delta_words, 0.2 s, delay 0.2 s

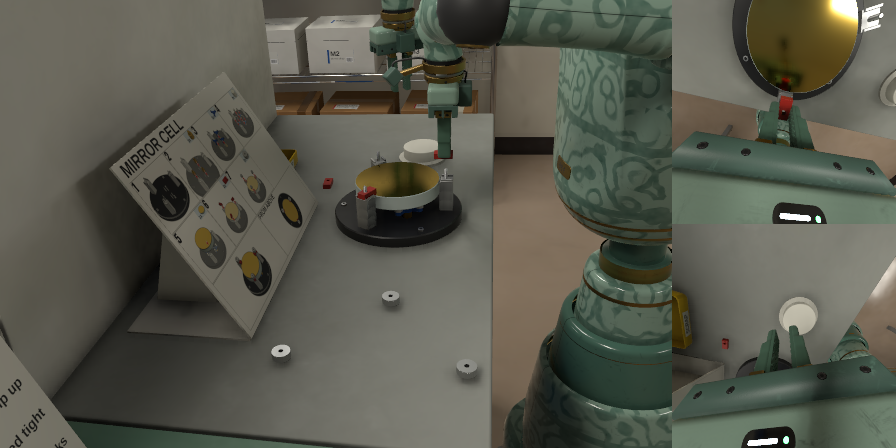R 101 428 1381, 0 100 0, 95 0 31, 16. L 150 451 1081, 0 100 0, 17 0 98, 15. Base. Camera 587, -4 48 88, 100 8 0

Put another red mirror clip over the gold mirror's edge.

R right 0 tipaway 0 L down 13 away 3 cw 2 close 15 B500500500
